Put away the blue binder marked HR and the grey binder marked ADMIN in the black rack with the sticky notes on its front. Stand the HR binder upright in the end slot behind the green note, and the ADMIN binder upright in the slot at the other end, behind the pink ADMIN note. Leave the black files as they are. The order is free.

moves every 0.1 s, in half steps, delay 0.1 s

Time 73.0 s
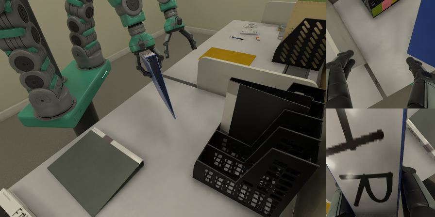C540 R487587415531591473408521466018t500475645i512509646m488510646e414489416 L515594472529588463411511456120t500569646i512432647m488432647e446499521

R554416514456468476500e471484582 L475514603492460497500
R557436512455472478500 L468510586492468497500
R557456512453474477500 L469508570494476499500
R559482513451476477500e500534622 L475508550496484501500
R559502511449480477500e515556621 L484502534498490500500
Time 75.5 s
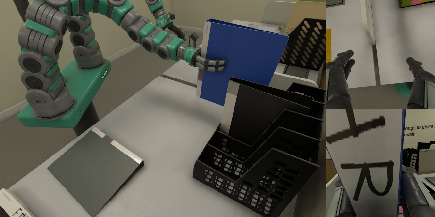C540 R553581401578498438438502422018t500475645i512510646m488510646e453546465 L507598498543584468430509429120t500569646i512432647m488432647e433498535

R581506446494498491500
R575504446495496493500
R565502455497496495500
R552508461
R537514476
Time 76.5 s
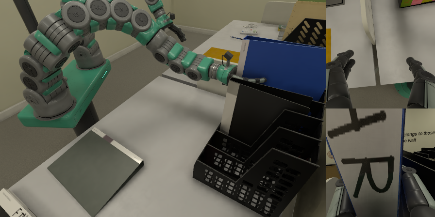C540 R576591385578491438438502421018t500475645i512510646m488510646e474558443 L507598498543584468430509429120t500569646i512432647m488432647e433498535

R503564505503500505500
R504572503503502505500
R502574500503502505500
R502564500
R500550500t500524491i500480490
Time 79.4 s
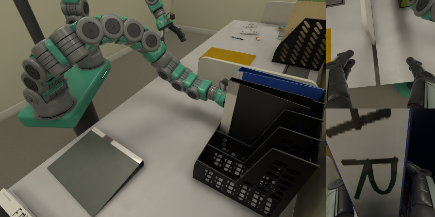C540 R577617386578497438438501422071t500454645i512542647m488542647e479573441 L507598498543584468430509429120t500569646i512432647m488432647e433498535

R493500517m500504500
R483500527
R469500537
R450500550
R434500559
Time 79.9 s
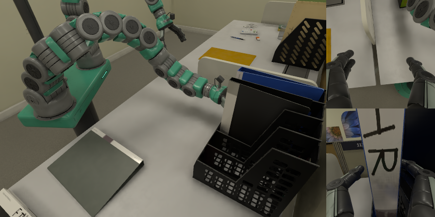C540 R570617394579497438438501421075t500453645i512545647m488545647e474572451 L507598498543584468430509429120t500569646i512432647m488432647e433498535

R425500557502504498500
R420498549507508495500
R415498529514516488500
R411500506522524480500
R409498473532532471500
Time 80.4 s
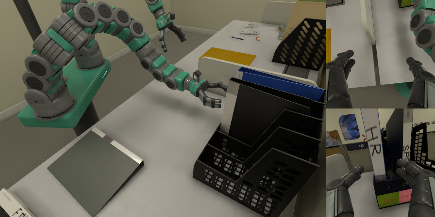C540 R549616403573497432433514428075t500453645i512545647m488545647e459571471 L507598498543584468430509429120t500569646i512432647m488432647e433498535

R406496444539540464500
R407496430544544459500
R408498426545546455500
R406500426543548451500e523450476
R401502427542550449500
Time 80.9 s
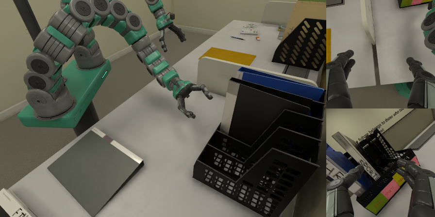C540 R523615385544505410428562468075t500453645i512545647m488545647e459562471 L507598498543584468430509429120t500569646i512432647m488432647e433498535

R398504433538550446500
R399506439534552445500
R400510447532552445500
R399512451529552442500t500499500i500501500m500501500
R399512453525554441500
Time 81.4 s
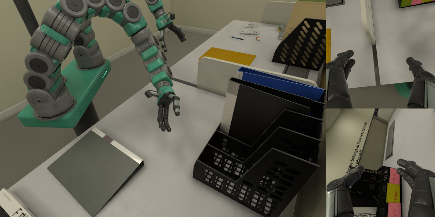C540 R495617370509522403466592517075t500453645i512545647m488545647e461551462 L507598498543584468430509429120t500569646i512432647m488432647e433498535

R400514456522554443500t500498500i500503500m500503500
R403514462521556443500t500496500i500505500m500505500
R404514466516556444500t500498500i500503500m500502500
R408516471514558444500t500493500i500507500m500507500
R411518476512558443500t500498500i500502500m500502500
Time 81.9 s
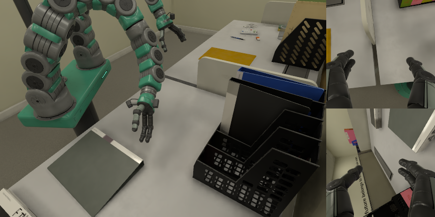C540 R468621360479541411530589534084t500449645i512550647m488550647e460540449 L507598498543584468430509429120t500569646i512432647m488432647e433498535

R418516481510560445500t500493500i500507500m500507500
R424514484507560448500t500499500i500501500m500501500
R428514485505562448500t500494500i500506500m500506500
R431516488505562450500t500489500i500510500m500510500
R436518493503564452500t500487500i500513500m500513500
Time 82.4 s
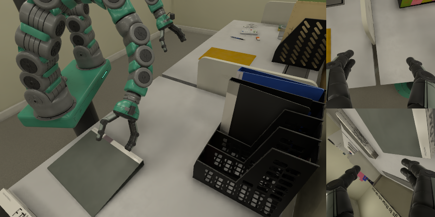C540 R447626356460561432580559507100t500441646i512558647m488558647e456530433 L507598498543584468430509429120t500569646i512432647m488432647e433498535

R442518496502564454500t500489500
R448516495500566455500
R452516495500566457500t500498500
R456518498499568459500t500501500
R457516500499568461500t500501500
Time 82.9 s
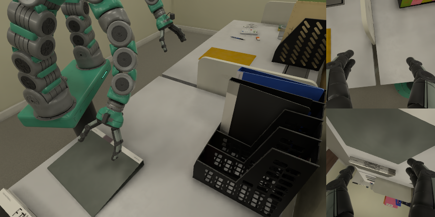C540 R433632357456579458586523454120t500430645i512567647m488568647e449523415 L507598498543584468430509429120t500569646i512432647m488432647e433498535

R461512501501570464500
R467510502500570465500
R475510504500572465500
R479510504500574467500
R483508503501574472500
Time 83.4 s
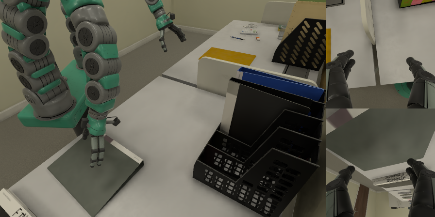C540 R426635359465592485542501409120t500431645i512567647m488568647e438516398 L507598498543584468430509429120t500569646i512432647m488432647e433498535

R487508502503574474500
R491506503503574474500
R494504501504574476500
R496504499506574479500
R498508500508570479500
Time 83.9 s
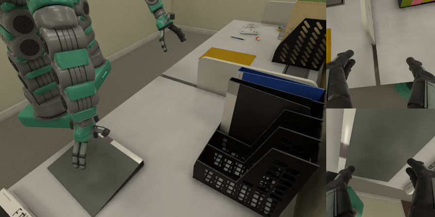C540 R425637360484598506475502403120t500431645i512567647m488568647e425512382 L507598498543584468430509429120t500569646i512432647m488432647e433498535

R498516500507560483500
R498524502504550487500
R498528502504534491500
R499528504503522494500
R502524500
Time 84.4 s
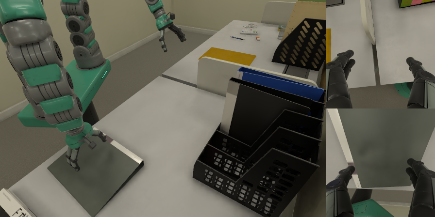C540 R425643360499599514440511421120t500431645i512567647m488568647e417514370 L507598498543584468430509429120t500569646i512432647m488432647e433498535

R500520500
hold
R500502500
hold
hold
R500506500500502500500 L498504498
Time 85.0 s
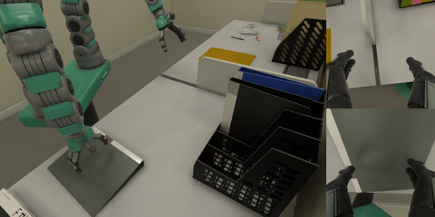C540 R425645360499599514439511422120t500431645i512567647m488568647e417516368 L507598498543584468430509429120t500569646i512432647m488432647e433498535

R500514498 L497506491500502502500
R500526498 L495510483
R500534500 L490516474500504500500
R500532500 L486520463498506500500
R504526503 L485524457498508502500
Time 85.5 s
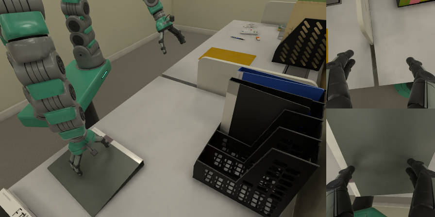C540 R425651360499599514438511422120t500431645i512567647m488568647e419522363 L506601494542585467429508430120t500569646i512432647m488432647e435499533

R514516511 L484524452498510502500
R527512521498500500500 L483524450498510502500
R541512530t500503501 L482524452498508502500
R552514536i500496501 L484526452498508502500
R560514539t500504502 L484526452498510500500
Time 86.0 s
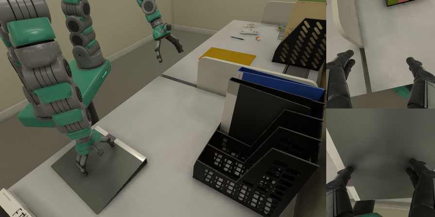C540 R432653364501599515438512422124t500428644i512571646m488568647e425522367 L501607481538585463423506436120t500569646i512432647m488432647e439503527

R562514542t500505502i500495502 L484526452498510500500
R562514542t500506502i500494502 L482526452498510502500
R559512543t500507502 L483528450498508502500
R559512543i500493502 L483528450496508501500
R559512543t500508503 L484526452496510501500
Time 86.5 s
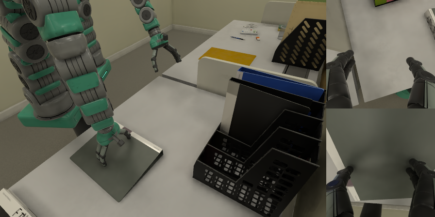C540 R447653374501599515438512422124t500428644i512571645m488568647e437523378 L497614468534584459418505443120t500569646i512432647m488432647e443508521

R560512541i500492503 L484526452496510501500
R558514539t500509503i500491503 L485524450498510500500
R557514535t500510503 L483524450498508500500
R551510532i500490503 L485526450498508502500
R536498525t500510503 L485528450496508501500
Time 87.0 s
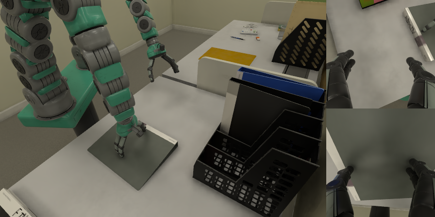C540 R463653383501599515439512422124t500429645i512571646m488568647e447524389 L492621455530584454414503449120t500569646i512432647m488432647e448513514

R517482517i500490503m500501500 L485528450496510499500
R498464500497500504500t500506502 L483526450496510499500
R479450482497500504500t500497499i500504499 L483526450496508499500
R449460466497500508500t500493498i500507498 L484528452496508499500
R425476454496498509500t500492498i500508498m500501500 L485530457498508500500
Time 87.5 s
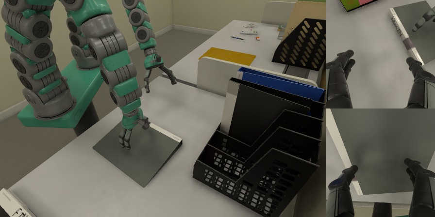C540 R463645383499599513438510422113t500436647i512563648m488569647e443518394 L488628441526583450410501456120t500569646i512432647m488432647e453520507

R414486446494498511500 L487536461498508500500
R409490441494500511500 L489540470496506499500
R405494440494500513500t500498500m500501500 L491540480
R405494440494498513500i500501500 L494536487500502500500
R411498443494498511500i500501500 L497530493
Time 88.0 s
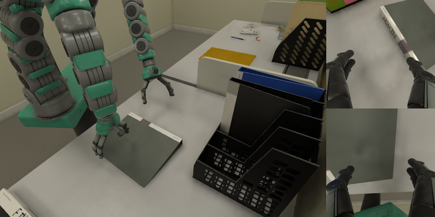C540 R439642369490599509438500421124t500429646i512569647m488570647e433516388 L485638433523582447408501461120t500569646i512432647m488432647e459529502

R416502446494498511500 L498522498
R422506449494498511500
R431506455494500509500
R447504466495500507500
R465504477497500506500
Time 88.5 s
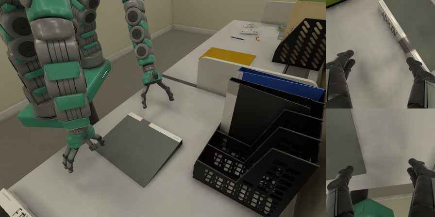C540 R419642356483598504439493421125t500428646i512570647m488571647e428517380 L485641433523582447408501462120t500569646i512432647m488432647e461531502

R482502489
hold
hold
hold
R501506496 L499506496
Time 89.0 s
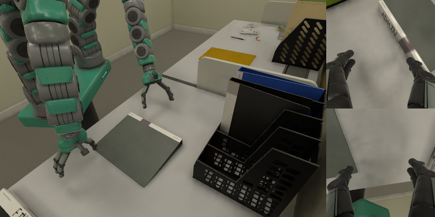C540 R415643354481598503440491421125t500428646i512570647m488571647e427517379 L485641433523582447408501462120t500569646i512432647m488432647e461531501

R501516492 L495514493
R501530494 L494528491
R501542496498498500500 L494540491
R502548500 L492546490
R505546507500500500500 L490544488
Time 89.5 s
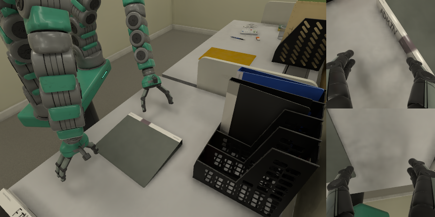C540 R416650352480598503440490420125t500428646i512570647m488571647e431524373 L484648431522582447408501462120t500569646i512432647m488432647e464538499

R509534508 L487532483
R509520508 L485518481
R507508507 L487504481
R505504507 L489496484
L492484486498500498500
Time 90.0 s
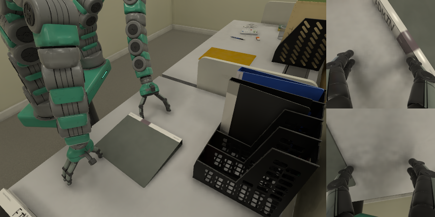C540 R417656354481598503440491420124t500430646i512570647m488571647e433527371 L480654426522582447408501462116t500565647i512432647m488432647e464542494

L496470487496500497500t500507498
Rt500496498 L495448485494500497500t500510498
Rt500495498 L491430482492502497500t500512497
Rt500493498 L482416474491502494500t500514496
Rt500492497 L473408467489502494500t500515496
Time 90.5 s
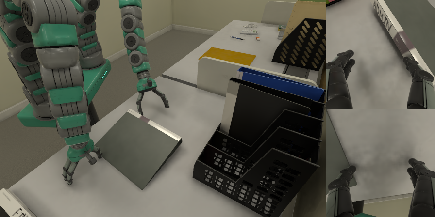C540 R418656354481598504440492421120t500434647i512570647m488571647e432527371 L478641423524579444407502463112t500561647i512432647m488432647e457531496

Rt500490497 L467406457489504494500t500517495
Rt500489496 L464410451489504494500t500519494
Rt500487496 L460416442489504492500t500520494
Rt500486495 L455424437491504492500t500520494
Rt500484495 L448430430491502492500t500520493
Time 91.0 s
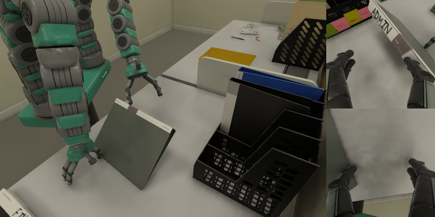C540 R417656354481598503440491420118t500435647i512570647m488571647e432527371 L470617412527572436406505466114t500563647i512432647m488432647e442516494

Rt500483494 L445440423490502490500t500520493
Rt500481494 L443454421490504490500t500519493
R500502502t500481493 L440462418492504488500
R495490493t500480492 L434474417492504486500
R489472484t500492496i500499500m500498500 L430484416493502484500t500504498
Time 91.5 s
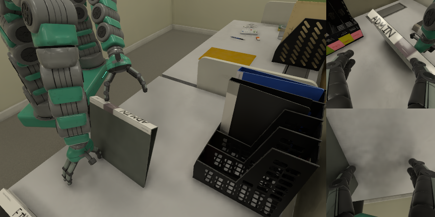C540 R417656354481598503440491421126t500427645i512570647m488571647e432527371 L456600393527564428405505469126t500582641i512432647m488432647e429509483

R485446469t500506502i500497501m500497501e467458502 L434494425495502485500t500498501e435500423
R487426457498500498500t500518506i500493502m500493502e457444504 L445500435494504487500t500494503e443506433
R502416454499500496500t500525506i500486503m500487503 L462506454496504487500t500492504e460508450
R518412457499500494500t500502500i500500499m500500499 L474508473t500491504
R528406456499500492500t500500498i500498498m500499498 L488508488501502492500t500490504
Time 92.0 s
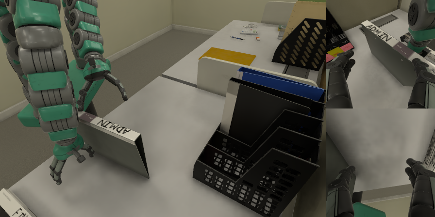C540 R416639345483599502440491421104t500440648i512561649m488561649e423513374 L443597377530558424405508470126t500579642i512432647m488432647e419509471

R533402455499500492500t500502498i500499498m500496498 Lt500490503
R530404457499500492500t500508499i500491499m500491499 Lt500489503
R530404457499500492500t500510499i500489499m500490499 Lt500488504
R531404461499500492500t500509500i500489500m500490500 Lt500487504
R534404468499500492500t500506500i500495500m500495500 L502510498t500487504
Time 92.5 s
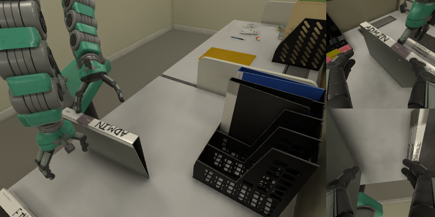C540 R424613333491600500439495421091t500445646i512553646m488554647e416500377 L442597376529557423405509471125t500574644i512432647m488432647e419510471

R539410489499500492500t500505500i500494500m500495500 Lt500487504
R546418514499500492500t500505500m500495500 Lt500487504
R555440544499500494500t500501500i500494500m500494500
R559464570501500494500t500498500i500498500m500498500 Lt500488503
R561494578t500502500
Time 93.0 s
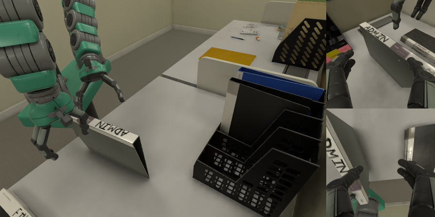C540 R437593337498600499439498421077t500451646i512545646m488545647e416492389 L442596376529557423405508471120t500570646i512432647m488432647e419510471

R559516576501500496500t500509500i500493500m500493500
R547540557t500502500i500501500m500501500
R530560536t500500499m500501500
R511578518t500497500 Lt500492502
R501584506500500498500t500502500i500497500m500497500 Lt500493502
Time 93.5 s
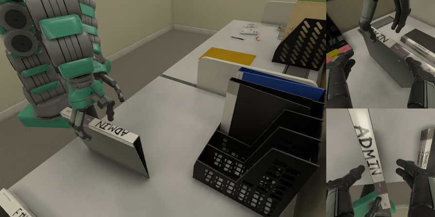C540 R448602351500600499439499421074t500454645i512545647m488545647e423497396 L442596376529557423405508471117t500567646i512432647m488432647e420510471

R498578500t500504500i500497500m500497500
R498570498t500511500i500491500m500492500 Lt500494501
R498552500t500503500i500496500m500496500 Lt500495501
R500530500t500505500i500495500m500495500
R500514498t500504500i500497500 Lt500496501
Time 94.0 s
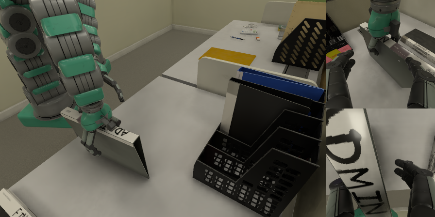C540 R448620352500600500439500421062t500461646i512539647m488539647e427504389 L442596376529557423405508471118t500567646i512432647m488432647e420510471

Rt500509498i500494499m500494499
Rt500505499i500497499m500497499
Rt500506499i500495499m500495499 Lt500496502
Rt500507499i500495500m500495500
Rt500508499i500495500m500495500
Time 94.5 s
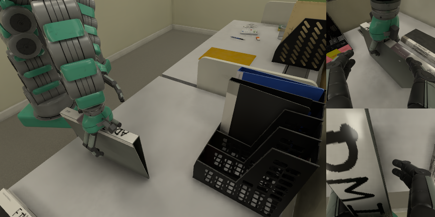C540 R448621351500600499439500420051t500466645i512533646m488533646e427505389 L442596376529557423405508470119t500568646i512432647m488432647e419510471

Rt500509499i500495500m500495500 Lt500496501
Rt500510498i500494499m500494499
Rt500511498i500494499m500494499
Rt500511498i500493499m500493499
Rt500511497i500493499m500493499
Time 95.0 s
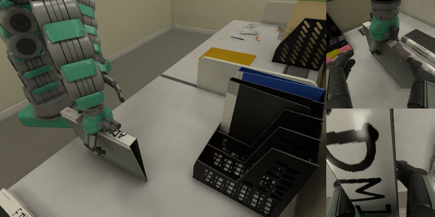C540 R448621351501600499439500421034t500474644i512525645m488525645e427505389 L442596376529557423405508470120t500569646i512432647m488432647e419510471

Rt500511497i500493499m500493499
Rt500511497i500493499m500493499 Lt500495501
Rt500511497i500493499m500493499
Rt500511497i500494499m500493499
Rt500512496i500493499m500492498
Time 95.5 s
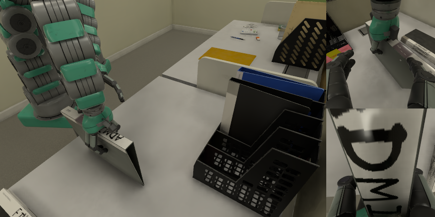C540 R448621351501600499439500420019t500482644i512517645m488518645e427505389 L442596376529557423405508470120t500569645i512432647m488432647e419510471

Rt500514495i500492498m500491497
Rt500515495i500491498m500490497
Rt500516494i500491497m500489497
Rt500517494i500490497
Rt500517493i500489496m500488496 L500510500
Rt500518492i500488496m500487495 L498506502
L495500505
R500496500t500520491i500487495m500486495 L491492515
R502488502 L493484525505498497500
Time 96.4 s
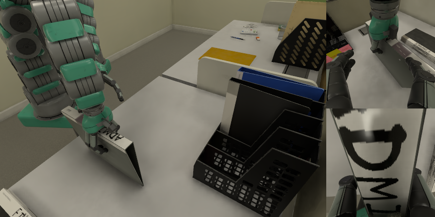C540 R448621351500600499439500421018t500482644i512517645m488517645e427505389 L441596377530557424405510470116t500565646i512432647m488432647e417508471

R508470503497500495500t500522490i500485494m500484494 L503480541504496499500t500501500
R515452507493500493500 L516480558504494501500t500504499
R526434513490502488500i500484494m500482493 L533490577505490505500
R537422519487502483500 L549498590507486507500
R550412525484500479500 L559504602506484509500
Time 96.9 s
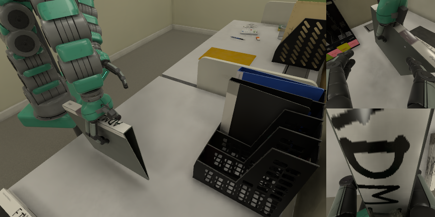C540 R454607354509599492438499421017t500483644i512517645m488518646e421498400 L447592394534560428407509464119t500568646i512432647m488432647e415503485

R562408529480500474500 L562510609506482509500
R574414532477502471500 L565514611508482510500
R579418533473502469500 L570512610509482508500
R581422535473500467500 L571510610507482507500
R583422535475500467500 L570512610507482507500
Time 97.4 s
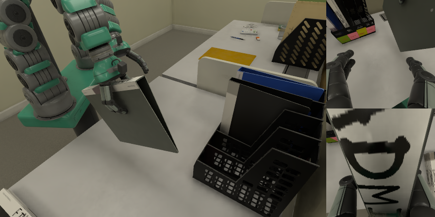C540 R474584361535589471438499422017t500483644i512517645m488518646e412493423 L464595423540566437413505450119t500569646i512432647m488432647e421502505

R583426533475502467500 L566512605507482507500
R582434531475500469500 L561512599507482507500
R570446529478500474500 L554510585507484507500
R559456525484500479500 L546510571505486505500
R540472517489500484500 L535506551504490503500
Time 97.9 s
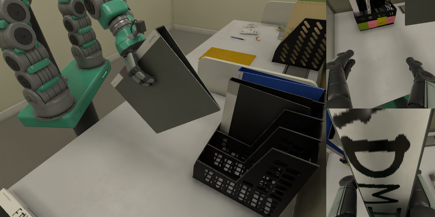C540 R494568369554571455437499422017t500483644i512517645m488518646e411496439 L479598446544571446421502439119t500569646i512432647m488432647e424502518

R525482511492500488500 L523504533
R511490504 L511502516502498500500
L503500505502498500500
hold
hold
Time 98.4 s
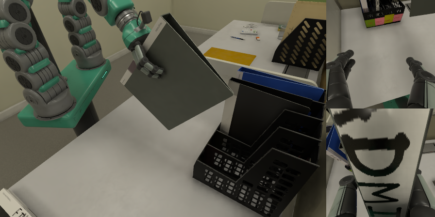C540 R497565370558566452437499422017t500483644i512517645m488518645e412497442 L483598451545572448423503436119t500569646i512432647m488432647e425501520

R507504495497500495500
R518506489492500490500
R530510479487500481500
R540512471482500474500
R547516466479500470500
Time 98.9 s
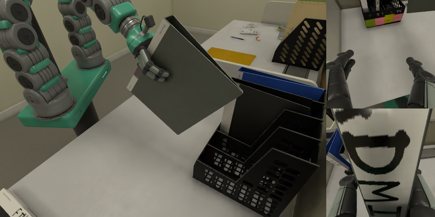C540 R503567365565555448437501422017t500483644i512517645m488518645e415499437 L482598451545572448423503436119t500569646i512432647m488432647e425501520

R551520463477500469500
R550528460477500469500
R552530461475500467500
R555534463476500465500e579560421
R555538463476500465500
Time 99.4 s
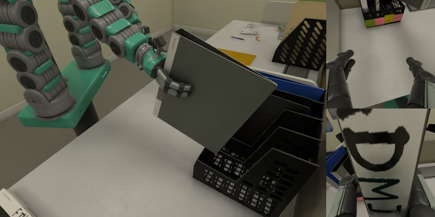C540 R518573355576524440438502422017t500483644i512517645m488518645e429507417 L482598451545572448423503436119t500569646i512432647m488432647e425501520

R557540464477500467500
R560536462481500470500
R564524459484500477500
R565516455487500483500e574564463
R560506458492500488500e558546472
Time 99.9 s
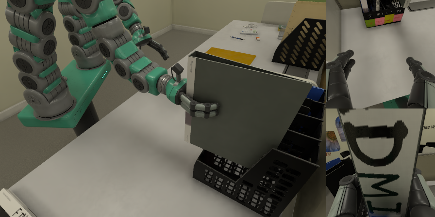C540 R534580344579497438438503421017t500483644i512517645m488518645e452527403 L482598451545572448423503436119t500569646i512432647m488432647e425501520

R553504467495500493500
R538512479
R525522486498498498500
R511530494
R505542497500500500500
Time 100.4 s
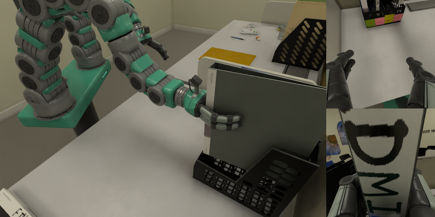C540 R543585338579493439439504421017t500483644i512517645m488518645e460535398 L482598451545572448423503436119t500569646i512432647m488432647e425501520

R500552500501500504500
R500560500503500505500
R498566500503500505500e521542496
R500572502503500505500e525548496
R500570502e523548494
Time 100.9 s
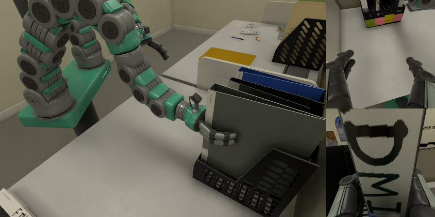C540 R543601338579498438438503421017t500483644i512517645m488518645e466545396 L482598451545572448423503436119t500569646i512432647m488432647e425501520

R498564500502500502500e522548492
R500550500
R500538500502500500500
R500528500
R500516500
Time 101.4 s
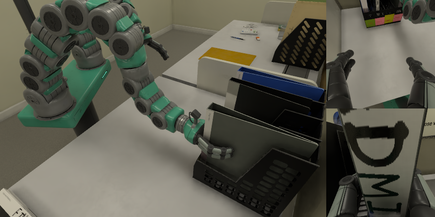C540 R543614338579499438438504421017t500483644i512517645m488518645e470555394 L482598451545572448423503436119t500569646i512432647m488432647e425501520

R500506500
R500502500500500502500
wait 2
Rt500511496i500491497m500491497
Rt500501500i500499500m500499500
Rt500499500i500501500m500501500
Rt500499500i500502500m500502500
Rt500498500i500502500m500502500
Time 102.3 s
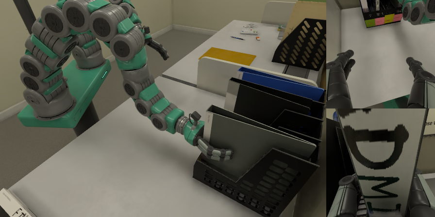C540 R543615338579500438438503421022t500481644i512519646m488519646e470555394 L482598451545572448423503436119t500569646i512432647m488432647e425501520

R500502500t500498500i500502500m500502500
Ri500502500m500502500
hold
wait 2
Rt500495500i500505500m500505500
Rt500488500i500511500m500511500
